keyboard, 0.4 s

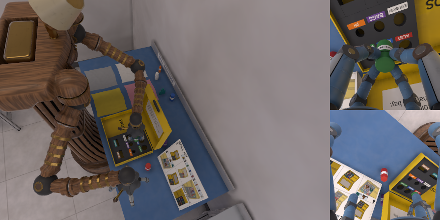R -68 1253 190, 0 100 0, -24 0 97, 195, tips 0 -110 179, 109 0 179, 0 109 179, -109 0 179. L -58 1400 565, -1 100 1, -78 -1 63, 32, tips 0 25 178, 25 1 179, 0 -26 178, -26 1 179. Base. Camera 2392, 10 86 49, 99 -11 0

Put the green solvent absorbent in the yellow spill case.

L> d57 f18 s39 e2 x15
